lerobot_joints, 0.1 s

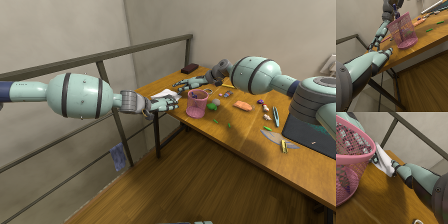R joints 91 28 -100 51 -46 49 125, 727 -145 739, 9 16 -98, 48 86 18, 12, tips 55 104 74, 22 109 123, 4 153 102, -18 145 97. L joints 101 29 -116 102 47 -28 67, 588 -7 713, 13 -22 -97, -76 60 -24, 30, tips 55 -104 74, 27 -143 97, 5 -154 102, -18 -145 97. Torso joints 163. Camera 131 -4 1120, 78 -3 -63, -4 -100 0
{"right_j1.pos": 91.1, "right_j2.pos": 28.0, "right_j3.pos": -99.9, "right_j4.pos": 50.7, "right_j5.pos": -46.2, "right_j6.pos": 48.8, "right_j7.pos": 125.3, "right_grip.pos": 13, "right_thumb_x.pos": 55.4, "right_thumb_y.pos": 103.9, "right_thumb_z.pos": 74.1, "right_index_x.pos": 22.3, "right_index_y.pos": 108.8, "right_index_z.pos": 123.0, "right_middle_x.pos": 4.0, "right_middle_y.pos": 153.4, "right_middle_z.pos": 101.7, "right_ring_x.pos": -17.8, "right_ring_y.pos": 144.7, "right_ring_z.pos": 97.0, "left_j1.pos": 100.7, "left_j2.pos": 29.5, "left_j3.pos": -116.0, "left_j4.pos": 102.3, "left_j5.pos": 47.0, "left_j6.pos": -27.9, "left_j7.pos": 67.4, "left_grip.pos": 31, "left_thumb_x.pos": 55.4, "left_thumb_y.pos": -103.8, "left_thumb_z.pos": 74.2, "left_index_x.pos": 26.8, "left_index_y.pos": -143.4, "left_index_z.pos": 97.0, "left_middle_x.pos": 4.7, "left_middle_y.pos": -153.6, "left_middle_z.pos": 101.6, "left_ring_x.pos": -17.8, "left_ring_y.pos": -144.9, "left_ring_z.pos": 97.4, "t1.pos": 162.5}

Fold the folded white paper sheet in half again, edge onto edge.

{"right_j1.pos": 91.1, "right_j2.pos": 27.6, "right_j3.pos": -100.1, "right_j4.pos": 50.4, "right_j5.pos": -46.4, "right_j6.pos": 49.1, "right_j7.pos": 125.3, "right_grip.pos": 10, "right_thumb_x.pos": 56.1, "right_thumb_y.pos": 103.6, "right_thumb_z.pos": 74.0, "right_index_x.pos": 22.1, "right_index_y.pos": 103.7, "right_index_z.pos": 125.0, "right_middle_x.pos": 4.0, "right_middle_y.pos": 153.0, "right_middle_z.pos": 102.0, "right_ring_x.pos": -17.9, "right_ring_y.pos": 144.7, "right_ring_z.pos": 97.0, "left_j1.pos": 100.3, "left_j2.pos": 28.1, "left_j3.pos": -116.1, "left_j4.pos": 100.1, "left_j5.pos": 47.9, "left_j6.pos": -27.2, "left_j7.pos": 66.8, "left_grip.pos": 31, "left_thumb_x.pos": 55.7, "left_thumb_y.pos": -103.9, "left_thumb_z.pos": 74.7, "left_index_x.pos": 26.0, "left_index_y.pos": -143.6, "left_index_z.pos": 97.0, "left_middle_x.pos": 4.6, "left_middle_y.pos": -153.4, "left_middle_z.pos": 101.7, "left_ring_x.pos": -17.7, "left_ring_y.pos": -145.2, "left_ring_z.pos": 97.5, "t1.pos": 162.5}
